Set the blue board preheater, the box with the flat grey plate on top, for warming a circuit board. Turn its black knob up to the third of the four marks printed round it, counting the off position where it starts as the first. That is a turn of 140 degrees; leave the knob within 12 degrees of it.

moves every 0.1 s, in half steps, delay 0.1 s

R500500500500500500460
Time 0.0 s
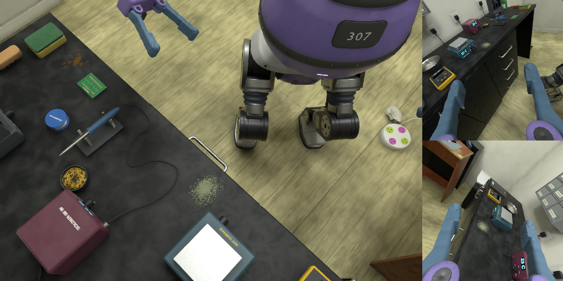C566 R484638362563529428440459431100e477676454 L609659322408538500501502600100e693679381

R503500490505496502460
R506500476512490504460
R510504460518484508500
R518506448521480511460
R527508438524476512471
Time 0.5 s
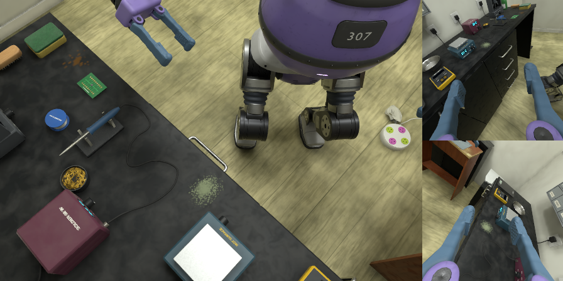C566 R487638354569541440451466420060e463667447 L608659322408538500501503600100e693679381

R534512433521474511500
R541520430519472510500
R551528426517470506500e438402423
R554538425513476501500e452402427
R552550426507486495500e467408433
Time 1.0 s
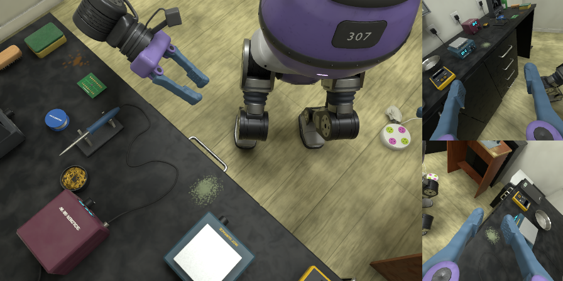C566 R499645334578554469476479405032e445642426 L608659322408538500501502600100e693679381

R545558429504502488500
R537566430502518484500
R525566439500528485500
R518562452501536487500
R514556464502538488500e499498503
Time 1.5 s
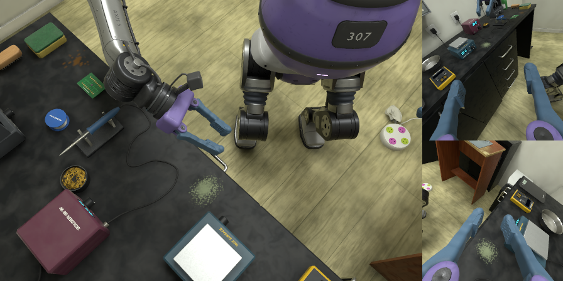C566 R508662317578547458460487409032e442626416 L609659322408538500501502600100e693679381

R509552473502538488500e500508506
R508548482502538488500e501512508
R508544488500538489500e501510508
R506540493498538490500
R504536499496538491500
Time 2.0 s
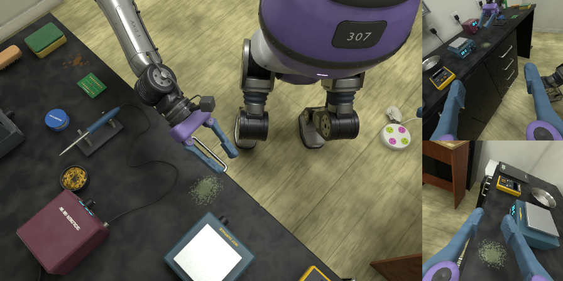C566 R510675313563540434430493429032e442628418 L609659322408538500501502600100e693679381

R501530502494538491500
R497524503494536491500
R493520505493536492500
R491518504490536495500
R490514502490536497500
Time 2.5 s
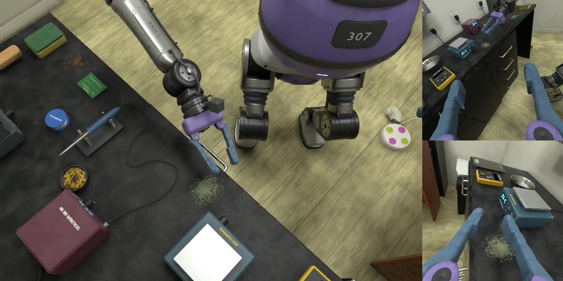C566 R509682314539531413409495458032e442631419 L609659322408538500501502600100e693679381

R488512503491536499500
R488512503490538502500
R487512501491538504500
R488512498493536505500
R490512495494536507500
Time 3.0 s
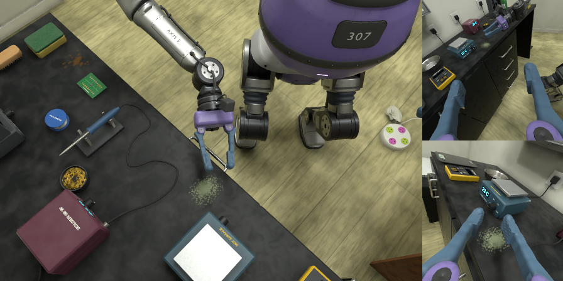C566 R505685314506524403401491492032e448650422 L608659322408538500501502600100e693679381

R493514494497536508500
R497516493500536511500
R505520490504536511500
R511522485509536512500
R518520480513534512500
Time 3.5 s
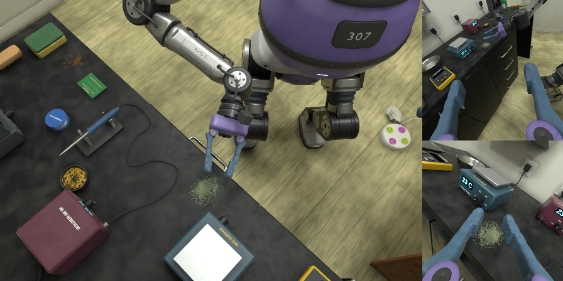C566 R505690312474523406404483523032e460670420 L608659322408538500501502600100e693679381

R525518475515532511500
R532516472520530512500
R536512471521528511500
R537508468523528510500
R537504468525526509500
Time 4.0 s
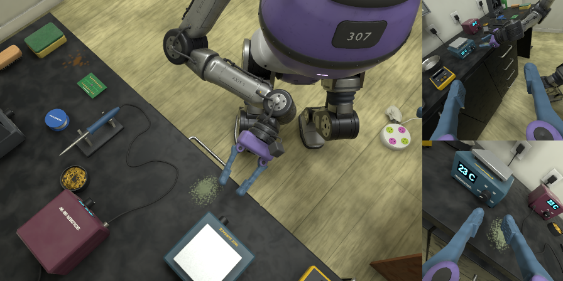C566 R514694303443535426419464546032e490690399 L608659322408538500501502600100e693679381

R534500472524526508500
R528496474524528506500
R525494477524528506500
R519492482523530504500e589492448
R512494487519526503500e589496469
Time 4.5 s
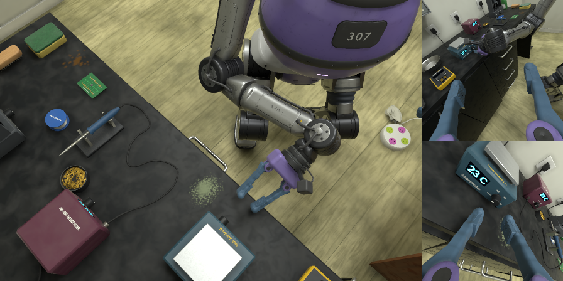C566 R522693296424545453435448556032e514690381 L608659322408538500501502600100e693679381

R508496493513520501500e571496483
R503498497509512501500e541496490
hold
hold
R496502500
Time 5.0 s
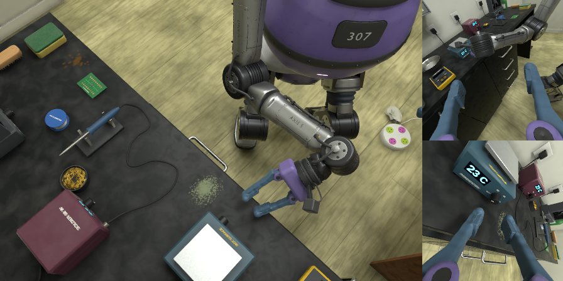C566 R523692295419547465442443558032e524690378 L609659322408538500501502600100e693679381

R473508487e504504509
R451516474499500498500e499504509
R446522472
R449524475
R463518482
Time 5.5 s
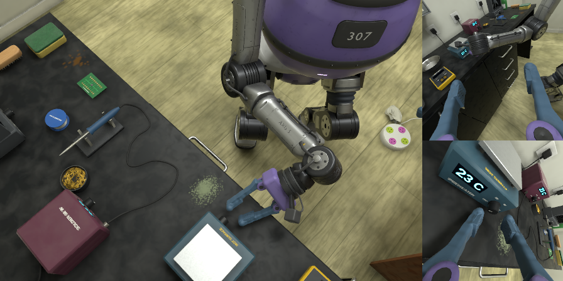C566 R511697290419548465441444558032e521690379 L609659322408538500501502600100e693679381

R477514490498500501482
R489506494
R495502498
hold
hold
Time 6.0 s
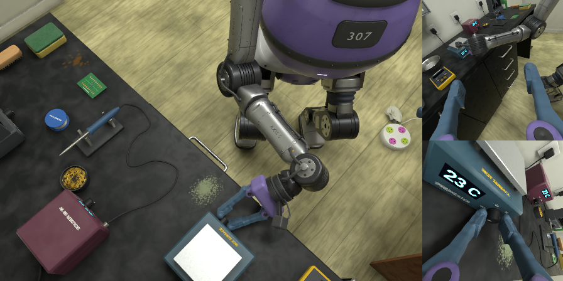C566 R508699288419547464441444559022e519690379 L608659322408538500501502600100e693679381

R500500500
hold
R500500500500498500490
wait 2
R500500500489500487500
R500500500477500475500
R500500500474500472500
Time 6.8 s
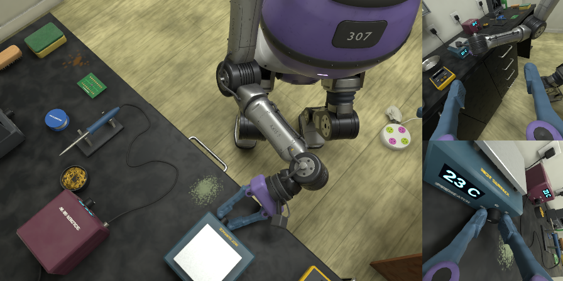C566 R508699288423550461438452562021e519691381 L609659322408538500501502600100e693679381

R500500500475500473500
R500500500473500474500
R500500500472500472500
R500500500474500472500
R500500500475500473500
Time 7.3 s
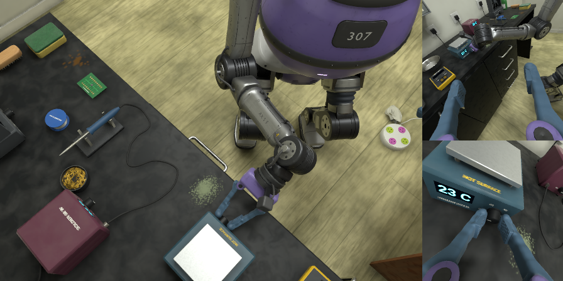C566 R508699288437557447429487570021e517695389 L609659322408538500501502600100e693679381

R500500500473500474500
R500500500472500472500
R500500500472500472500
R500500500475500473500e504512537
R500500500475500473500
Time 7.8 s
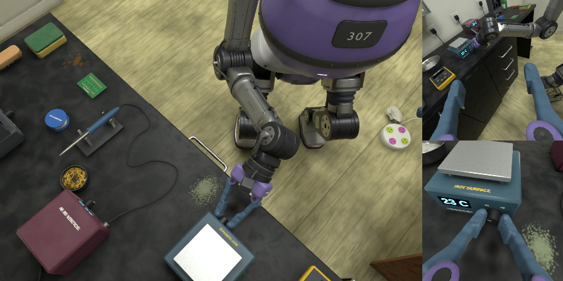C566 R509699288451556433430521569021e516697397 L609659322408538500501502600100e693679381

R500500500473500474500
R500500500472500472500
R500500500475500475511
R500500500485500484500
hold
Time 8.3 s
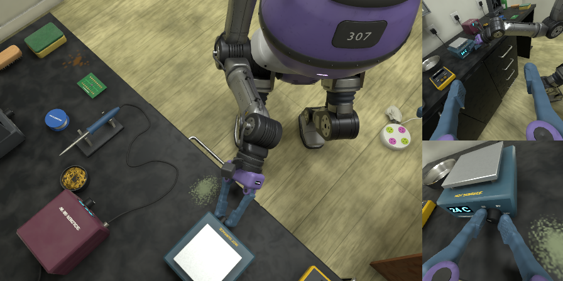C566 R509699288465547419441556558031e517699407 L609659322408538500501502600100e693679381

hold
R500502500503500503500
R500502500511500513500
R500500500522500524500
R500500500528500528500
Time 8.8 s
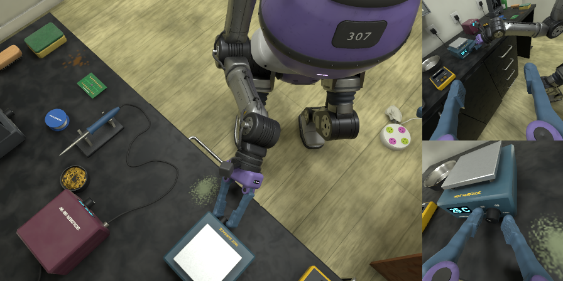C566 R509699288463549421438550561033e516699404 L608659322408538500501502600100e693679381

R500500500528500528500
R499500503528500528500
R499500503528502528500
R500500500528500528500
R500500500526500528500e510490466
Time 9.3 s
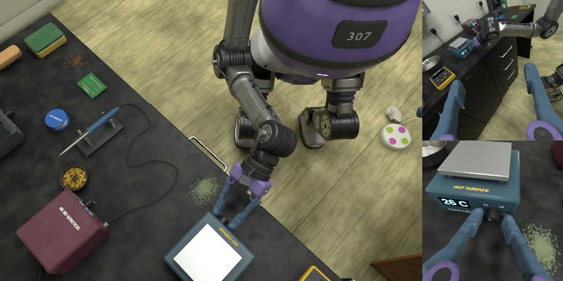C566 R509699288448557436429514569033e516696394 L608659322408538500501502600100e693679381

R498500501526500528500
R500500500527500526500
R500500500527500526500
R500500500528500528500
R500500500526500528500
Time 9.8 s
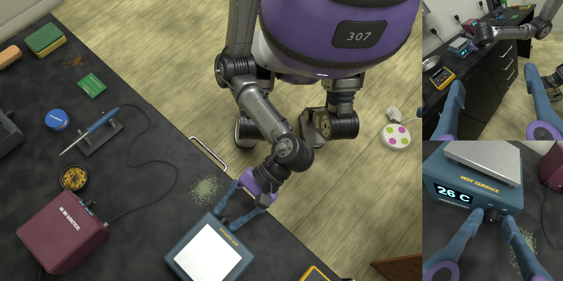C566 R508699288435556449430481569033e518694387 L608659322408538500501502600100e693679381

R501500502526500528500
R499500503528502528500
R500498500525502525500
R500500500515500516500
R500500500
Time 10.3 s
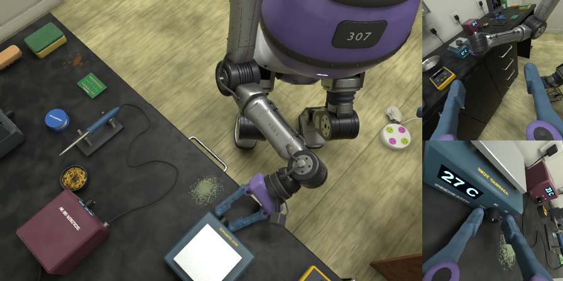C566 R508699288420548463440447560033e519690379 L609659322408538500501502600100e693679381

hold
R500500500499500498481
hold
hold
hold
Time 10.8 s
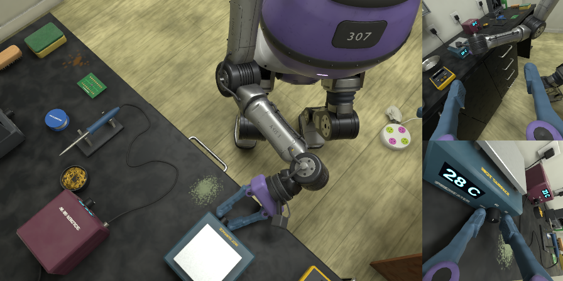C566 R508699288420547464441444559022e519690379 L609659322408538500501502600100e693679381

R500500500499500498500
R500500500489500489500
R502500499478500476500
R502500499474500472500
R502500499473500474500
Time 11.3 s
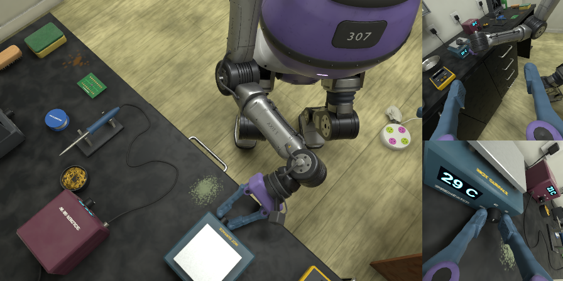C566 R508699288425552459435459564021e518692382 L608659322408538500501502600100e693679381

R502500499473500474500
R502500499472500472500
R502500499472500472500
R500500500474500472500
R500500500475500473500
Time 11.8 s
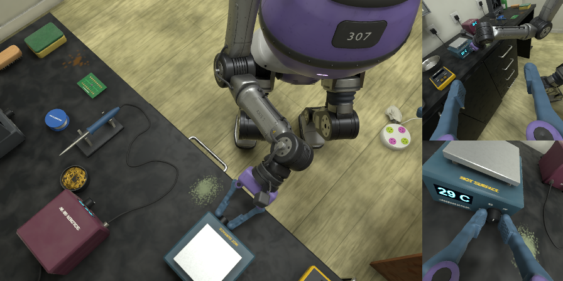C566 R508699288440557444429495570021e517695391 L608659322408538500501502600100e693679381

R500500500473500474500e501512536
R500500500473500474500
R500500500473500474500
R500500500475500473490
R500500500474500472500
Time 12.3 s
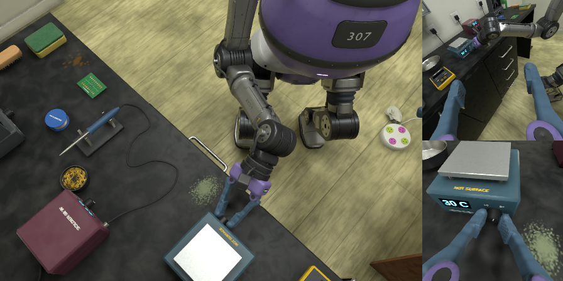C566 R509699288455554429432531567021e516698401 L608659322408538500501502600100e693679381

R500500500472500472500
R500500500475500475500
R500500500486500486500
R500500500496500495500
hold
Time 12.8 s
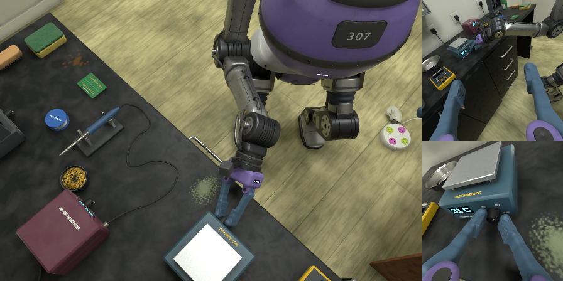C566 R509699288466547419441556558021e516699407 L608659322408538500501502600100e693679381

hold
hold
hold
R501500502500500500511
hold
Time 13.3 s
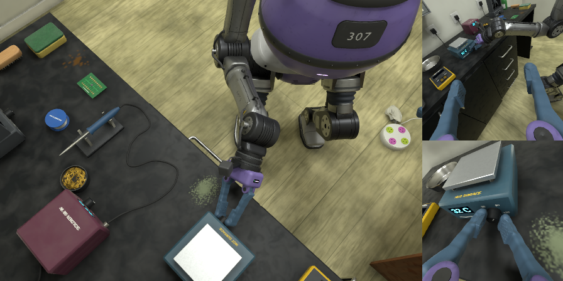C566 R509699288466547419441557558021e516699407 L608659322408538500501502600100e693679381

hold
hold
hold
hold
R503496507
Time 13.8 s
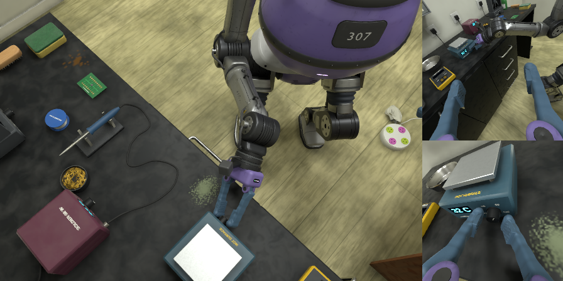C566 R509699288466547419441557558032e516699408 L609659322408538500501502600100e693679381

R508486520
R515472537e514504525
R523456553
R526442561500500500540
R525434559500500500540
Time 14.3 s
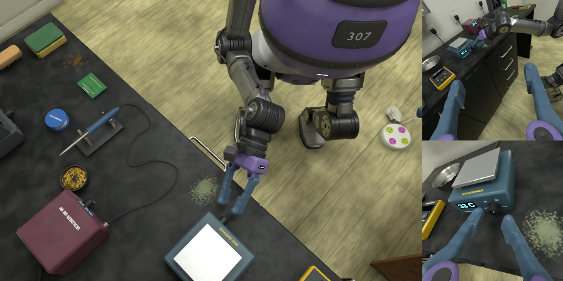C566 R513691298466547419441557558032e519700414 L609659322408538500501502600100e693679381

R520436550500500500540
R515446539501500502540
R511464523500502500540
R506484509500502500527
R500496500500500500500
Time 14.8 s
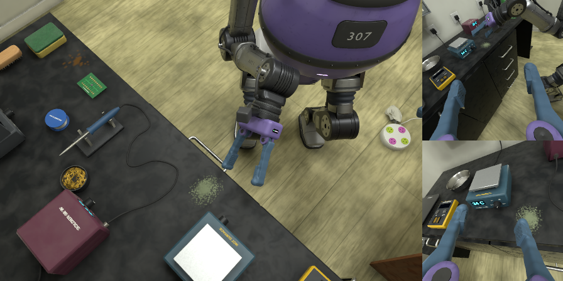C566 R518677308466547419442557558099e521700415 L608659322408538500501502600100e693679381

hold
hold
hold
hold
hold
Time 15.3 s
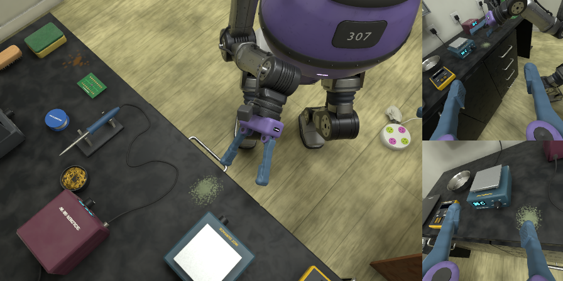C566 R517677308466547419441557558100e521700415 L608659322408538500501502600100e693679381

hold
hold
hold
hold
hold
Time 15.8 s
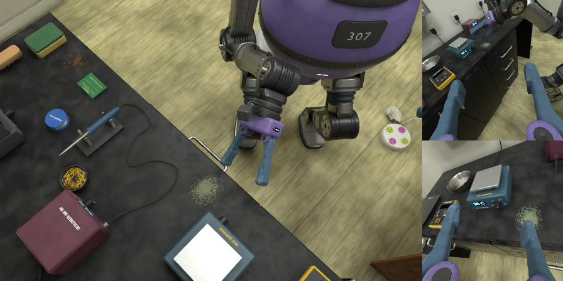C566 R517677308466547419441557558100e521700415 L609659322408538500501502600100e693679381

hold
hold
hold
hold
hold
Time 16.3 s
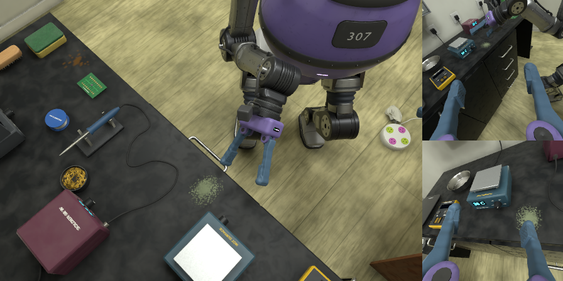C566 R517677308466547419441557558100e521700415 L609659322408538500501502600100e693679381

hold
hold
hold
hold
hold
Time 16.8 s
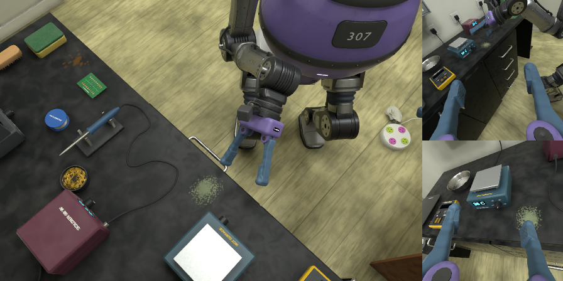C566 R517677308466547419441557558100e521700415 L609659322408538500501502600100e693679381

done
